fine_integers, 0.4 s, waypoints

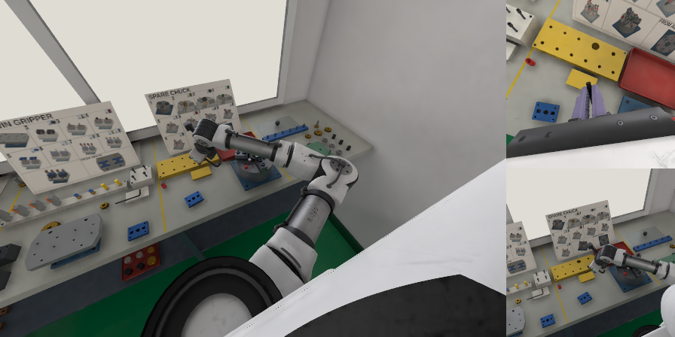R 777 -64 988, 53 11 -84, 53 -82 22, 7. Base. Head -26 49. Camera 240 -34 1475, 60 -29 -75, -44 -90 0
77687,-6355,98760,28085,9212,8608,677,0,0,0,-4504,8485

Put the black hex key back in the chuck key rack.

78363,-1498,94625,24127,14987,6929,25,-2,-3,1,-4501,8485
